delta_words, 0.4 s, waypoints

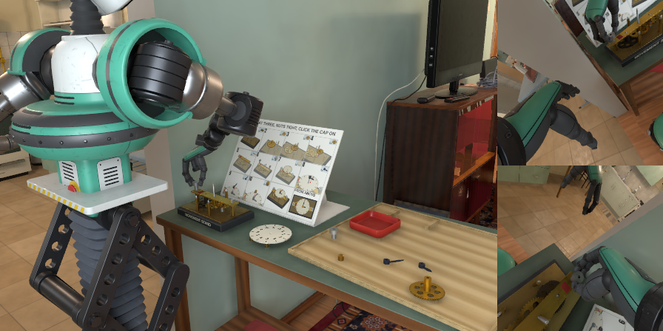R -195 470 1388, 1 100 1, -90 1 44, 16, tips 16 32 123, 24 63 125, 6 62 125, -10 41 58, -21 41 52. L -455 449 1378, 0 100 0, -68 0 -73, 96, tips 15 12 123, 21 -106 124, 4 -106 125, -13 -107 122, -28 -104 102. Base. Camera 1390, -1 29 96, 100 5 0

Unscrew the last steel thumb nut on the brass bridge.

R near 1 cw 2 open 4t501498500i500503500m500502500r500500500l500500500 L up 1 near 1 tipaway 0 B500500500
